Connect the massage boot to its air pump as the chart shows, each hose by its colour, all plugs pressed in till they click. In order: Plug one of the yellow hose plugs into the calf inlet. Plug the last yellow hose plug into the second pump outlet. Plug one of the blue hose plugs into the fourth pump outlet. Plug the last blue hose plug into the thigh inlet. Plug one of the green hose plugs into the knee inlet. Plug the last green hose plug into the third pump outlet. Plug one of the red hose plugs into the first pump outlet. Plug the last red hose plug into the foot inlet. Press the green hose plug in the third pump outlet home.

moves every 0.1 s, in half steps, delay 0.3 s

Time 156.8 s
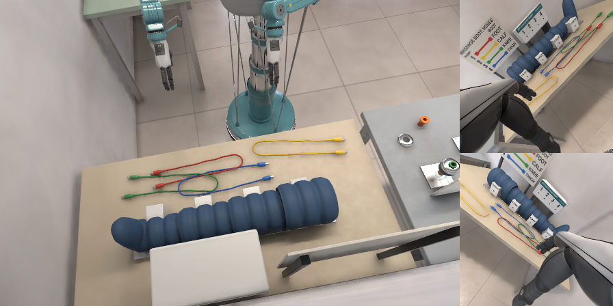C563 R431717445500600500508500400096t515488623i521606624m504606625e410657538 L529733458500600500492500600096t515512623i521394624m504394625e586687527

hold
R506500499500502500500t500506501i500494501m500494500 L506498499
R512498496500504500500t500511501i500489501m500488500 L511496498
R526498494500506497500t500511501i500488501m500488500 L523494499
R541498490498510496500t500512500i500488500m500488500 L536490498
R557498489498516496500t500512500i500489500m500488500 L548486495
R566496486498518496500t500512500i500489500m500488500 L555484492
R570496484499518494500t500513500i500489500m500488500 L559484493
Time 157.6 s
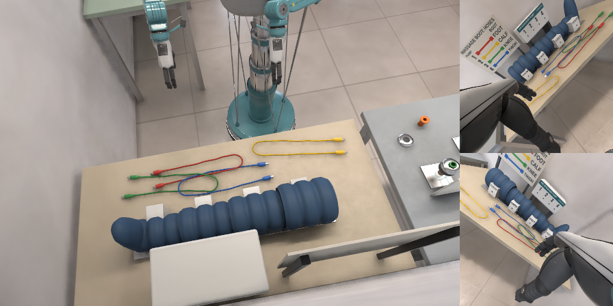C563 R435717444501600500505500400080t515499624i521594626m504595625e411659538 L532732458500600500492500600096t515512623i521394624m504394625e588687528

R570494484499520494500t500511500i500489500m500488500 L562484492
R570494484499520494500t500510500i500495500m500495500 L561484494e553492501
R573494483497520493500t500502500i500494500m500495500 L560482496
R573496483496518495500t500502500m500497500 L561480494
R573496483498518496500t500502500m500498500 L559480493
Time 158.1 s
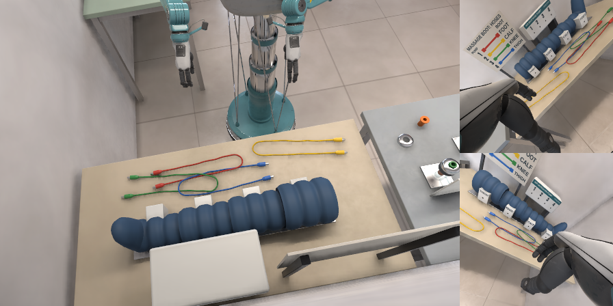C563 R453716440505600498487498401044t515517624i521576626m504576625e426673534 L547727456500600500492500600096t515512623i521394624m504394625e599686529

R572496485499520494500t501513498i500492498m500496499 L560482491
R572496485499520494500t500502500i500498500m500499500e569522475 L560484491
R572494485499518494500i500501500e546514466 L562484492
R573494483499518494500e531510456 L561484494
R572496485499520494500e526508452 L561482494
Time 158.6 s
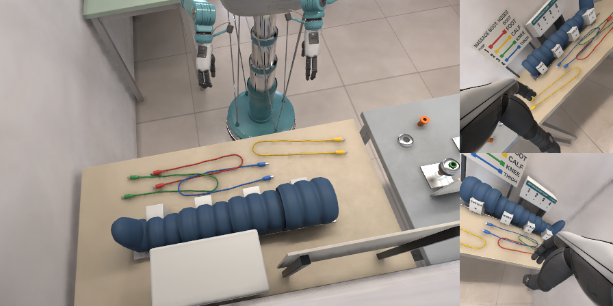C563 R471715436509599495471498404034t515522624i521571625m504573625e446684528 L562723454500600500492500600096t515512623i521394624m504394625e612683530

R572494485496520495500e527504451 L562482492
R574494486496520495500e529502449 L563482493
R574496486499518494500e532500444 L562482495
R573498483499518494500e534496441 L561482494
R573496483499520494500e544494445 L561482494
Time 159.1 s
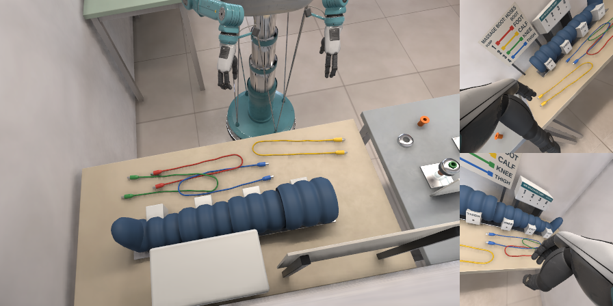C563 R490714431513599491454498411035t515522624i521572625m504572625e456687517 L578718452500600500492500600096t515512623i521394624m504394625e625677531

R568496484499518494500 L556484493
R559494486499516494500 L552486495
R546496491498512496500 L540488499
R529496494500508497500 L526492498
R515500496 L512494496
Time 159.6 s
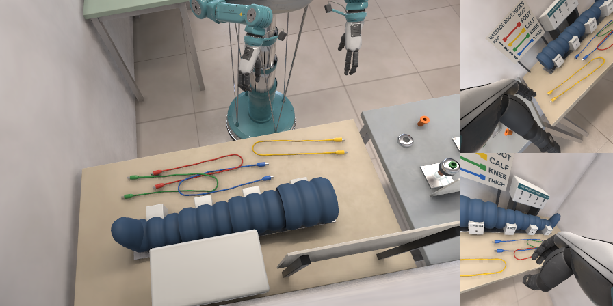C563 R511712426516598486438499422035t515522624i521572625m504572625e467686503 L596713450500600500492500600096t515512623i521394624m504394625e638667533

L504498498
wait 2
B501500501
B504499507
R500500500 B511498518
B518497531
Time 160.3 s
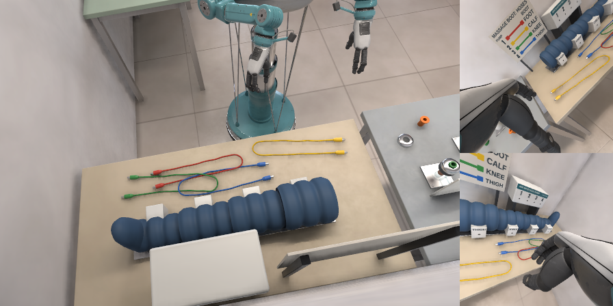C563 R517712425517598485434500425035t515522624i521572625m504572625e475685501 L601711450500600500492500600096t515512623i521394624m504394625e642663534

B525496543
B531495552
B536494560
B540494567
B543494572
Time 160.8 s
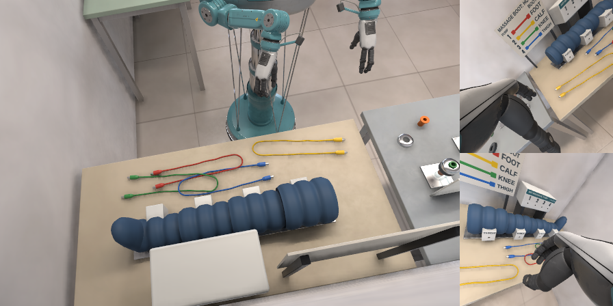C563 R526712417518597487441500419035t515522624i521572625m504572625e477685489 L607711449500600500483500599096t515512623i521394624m504394625e641663536

B544494575
B544494575
B544494573
B542494569
B538495564
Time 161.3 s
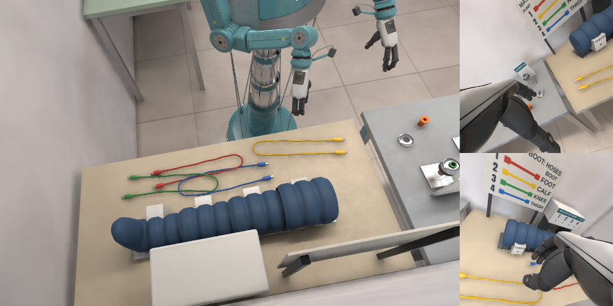C563 R551712400520598491461500408035t515522624i521572625m504572625e490685455 L623711450500600500461500592096t515512623i521394624m504394625e635663543

B533495557
B528495548
B522496537
B515498526
B507499514
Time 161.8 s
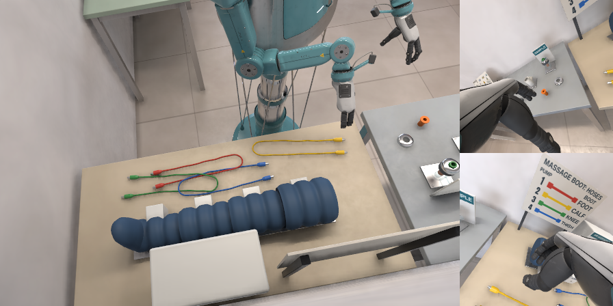C563 R588712387522598498489500401035t515522624i521572625m504572625e510685426 L642711455500600500436500577096t515512623i521394624m504394625e628663548

hold
hold
hold
hold
hold
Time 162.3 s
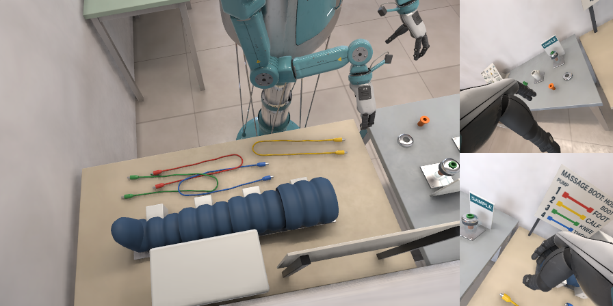C563 R599712386522598500498500400035t515522624i521572625m504572625e518685418 L648712458500600500430500571096t515512623i521394624m504394625e625663550

hold
hold
hold
R500508500e500506483 L500508500e496510499
R500520500e497516473 L500520500e491528499
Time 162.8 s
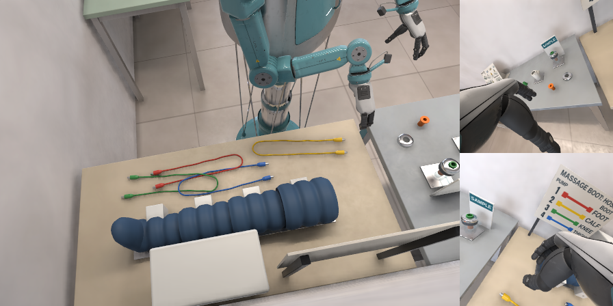C563 R599712386522598499497500400035t515522624i521572625m504572625e518685418 L647711459500600500430500571096t515512623i521394624m504394625e625663550

R498532499e498530482 L500532500e487544498
R500542500e499540494 L500542500e487552498
R500552500e500544500 L500552500e485554497
R500552500e499544502 L500552500e487552498
R500546500e500542500 L500546500e491548499
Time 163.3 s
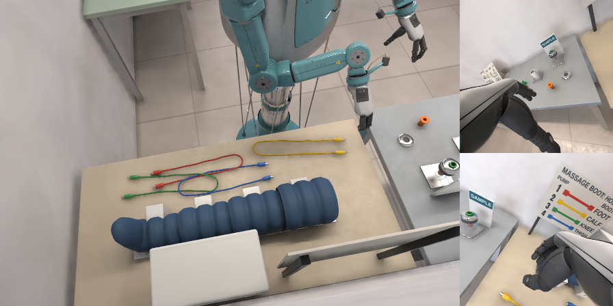C563 R599715386522598499497500400035t515522624i521572625m504572625e517688414 L647714459500600500430500571096t515512623i521394624m504394625e623668549

R500542500e501542498 L500542500e494546498
R500542500e501542498 L500542500e494546498
R500542500e500542500 L500542500e494546498
R500540500e500542500 L500542500e494546498
R500540500e501542498 L500540500e494546498
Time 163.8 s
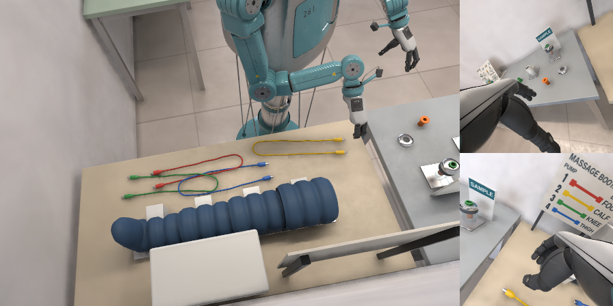C563 R599729386522598500497500400035t515522624i521572625m504572625e517700414 L647728459500600500430500571096t515512623i521394624m504394625e620682549

R500540500e501542498 L500538500e494546498
R500538500e501542498 L500538500e494546498
R500540500e501542498 L500542500e492546497
R501540498e501542498 L500540500e492546497
R501534498e503542500 L500534500e494546498
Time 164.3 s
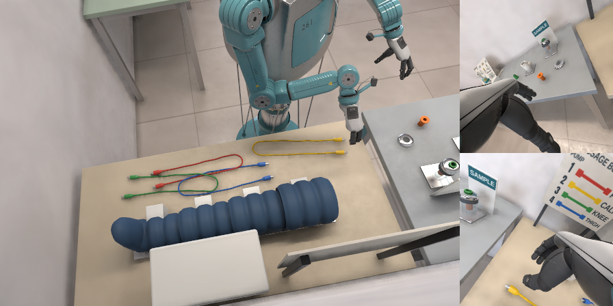C563 R599740386522598500497500400035t515522624i521572625m504572625e517711414 L647739459500600500430500571096t515512623i521394624m504394625e619694549

R500522500e504538498 L500524500e495542497
R500510500
hold
hold
hold
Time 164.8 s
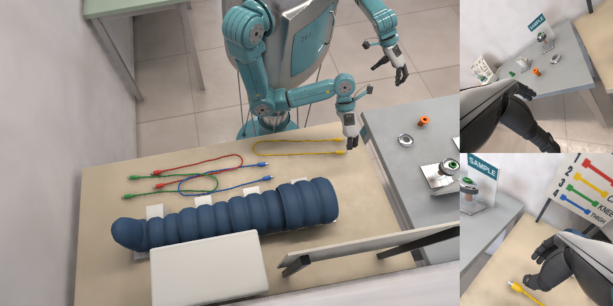C563 R599749386522597499497500400035t515522624i521572625m504572625e518722414 L647749459500600500430500571096t515512623i521394624m504394625e617706548

hold
R499506502
R499514502
R496524502
R493534503
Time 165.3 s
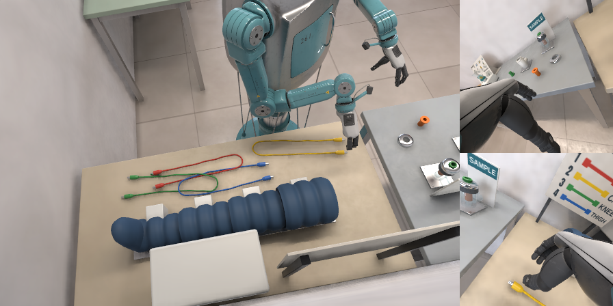C563 R599749386522597499497500400035t515522624i521572625m504572625e518723414 L647749459500600500430500571096t515512623i521394624m504394625e617707548

R490542503
R492546504
R495548504
R495548504
R496548502
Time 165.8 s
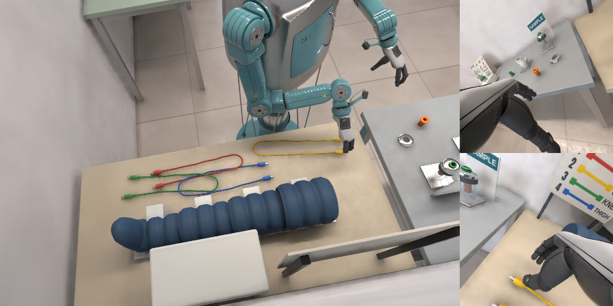C563 R597758387522598499497500400035t515522624i521572625m504572625e515723415 L647749459500600500430500571096t515512623i521394624m504394625e617707548

R499546502e492502497
R499542502
R499536502
R499526502
R500516500
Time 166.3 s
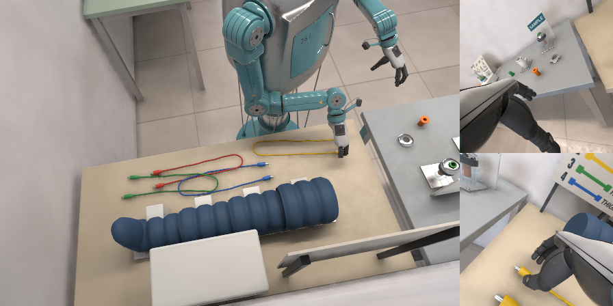C563 R596770387522598499498500400035t515522624i521572625m504572625e513724416 L647749459500600500430500571096t515512623i521394624m504394625e617707548

R500508500
hold
hold
R500500500
R503502500501500498500
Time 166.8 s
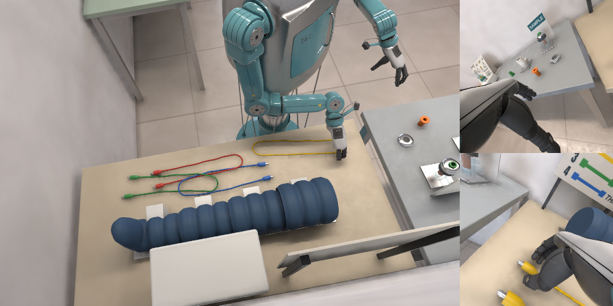C563 R596775388522598499497500400035t515522624i521572625m504572625e513724416 L647749459500600500430500571096t515512623i521394624m504394625e617707548

R503504500
R501506498
R501506498
R501506498
hold
R500504500
R502504501
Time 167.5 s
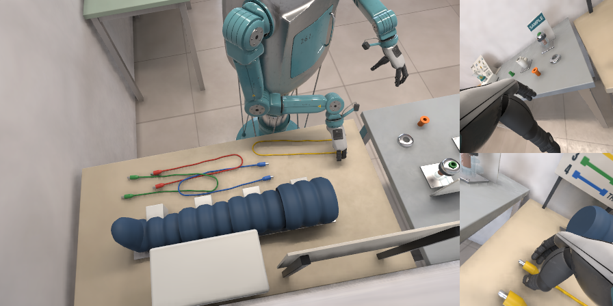C563 R597776387523597500497501400035t515522624i521572625m504572625e513724416 L647749459500600500430500571096t515512623i521394624m504394625e617707548

R502504501
R502504501
R500504500
R500504500
R500500500
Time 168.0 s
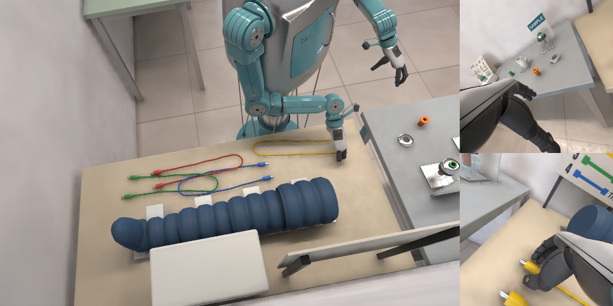C563 R597777387523597500497500400035t515522624i521572625m504572625e513724416 L647749459500600500430500571096t515512623i521394624m504394625e617707548

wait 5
Rt500505500i500496500m500496500
Ri500495500m500495500
Rt500505500m500495500
Rt500502500i500499500m500499500
Rt501511497i500493498m500497499
Rt502521493i499487496m500493497
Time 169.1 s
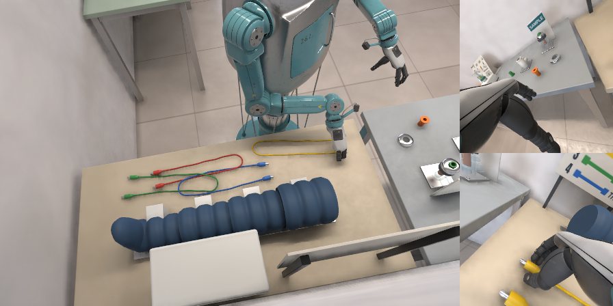C563 R597778387523597500497500400027t515526624i521568625m504568625e513724416 L647749459500600500430500571096t515512623i521394624m504394625e617707548

Rt502523492i499485495m500492497
Rt501514495i500490497
Rt502517493i500486495m500494498
R500500500t503527487i499480492m500491497
Rt503528486i499480491
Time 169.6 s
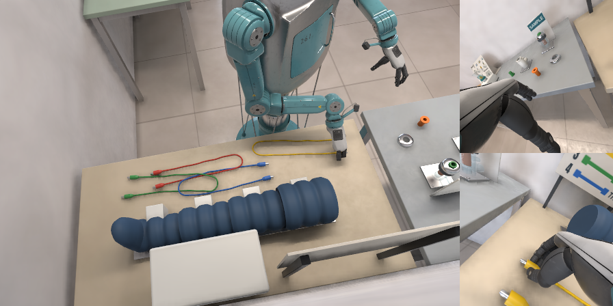C563 R597778387523597500497501400011t516536622i520562624m504563624e513724416 L647749459500600500430500571096t515512623i521394624m504394625e617707548

Rt504529486i499478491m501489496
Rt504529486m501489496
Ri499477491m501488496
Rt504530485i501477490
hold
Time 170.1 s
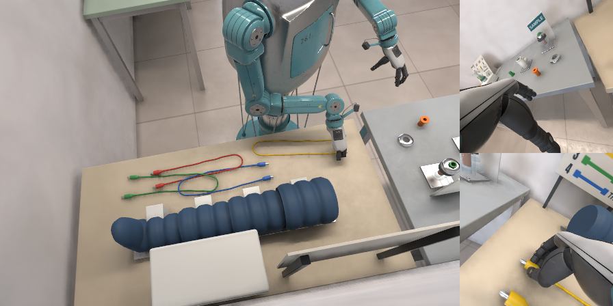C563 R597777387523597500497500400009t516538622i520561624m504563624e513724416 L647749459500600500430500571096t515512623i521394624m504394625e617707548

hold
hold
Rt502522489i497487494
R499510502t502518492i496490496m500493497
R499506502t501513494i497493497m500494497
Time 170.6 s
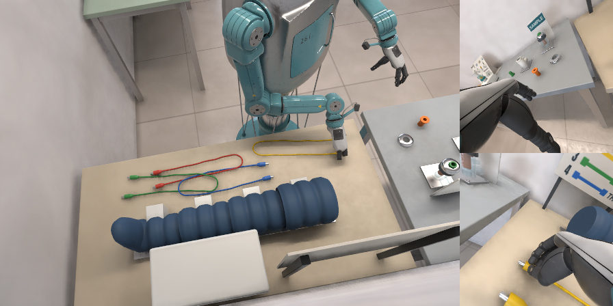C563 R597776387524597499497500400002t517541621i524555623m504561625e513724416 L647749459500600500430500571096t515512623i521394624m504394625e617707548

R496500502t501509497i498496499m500496498
R496486502t501503499i499498500m501498499
R493474500500502500500t500497501i499502501m501500500
R487462498500506500500t500495502i500501501m500500501
R480458498499508502500t500498502m500499501
